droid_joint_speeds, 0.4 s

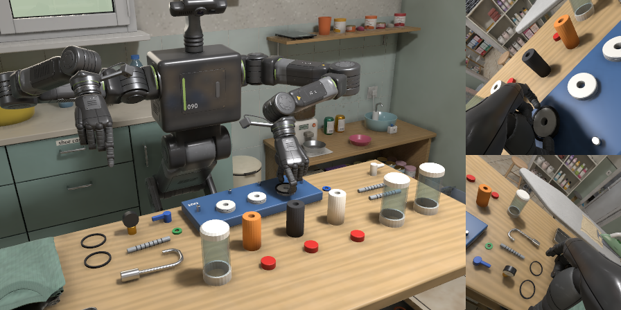R joints 135 82 -106 118 -96 78 -143, 431 -372 201, 0 0 -100, 100 0 0, 71, tips 15 -12 123, 15 105 124, 6 43 74, -10 40 66, -21 39 60. L joints 95 34 -96 110 53 -72 74, 509 66 40, 0 0 -100, -98 18 0, 33, tips 15 -15 108, 15 -80 110, 6 -45 63, -10 -42 56, -22 -41 51. Torso joints 246. Camera 1400 -473 576, -85 37 -39, 41 91 -3

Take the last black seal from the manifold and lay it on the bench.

[0.00, 0.00, 0.00, 0.00, 0.00, 0.00, 0.00, 0.26, 0.000, 0.000, 0.000, 0.000, 0.000, 0.000, 0.000, 0.000, 0.000, 0.000, 0.000, 0.000, 0.000, 0.000, 0.000, 0.05, 0.00, 0.04, 0.00, 0.07, -0.04, -0.03, 0.82, 0.000, 0.000, 0.000, 0.000, 0.000, 0.000, 0.000, 0.000, 0.000, 0.000, 0.000, 0.000, 0.000, 0.000, 0.000, 0.000]
